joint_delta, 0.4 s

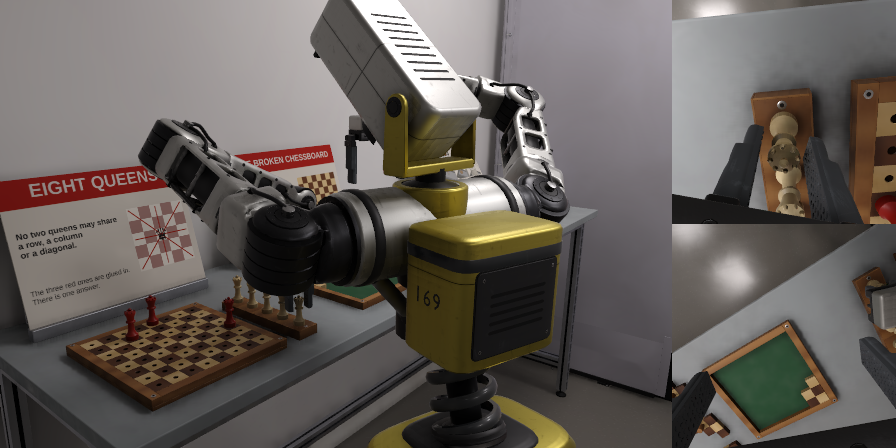R joints 128 39 -95 99 -58 104 -117, 387 -155 314, 0 0 -100, 0 100 0, 110. L joints 111 13 -119 99 -72 64 -103, 405 21 65, 0 0 -100, 0 100 0, 32. Torso joints 393. Base. Camera -553 506 488, 83 -50 -23, -51 -86 0

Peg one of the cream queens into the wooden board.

R500500500501500500501500 L511504509502510512497468 B500500500
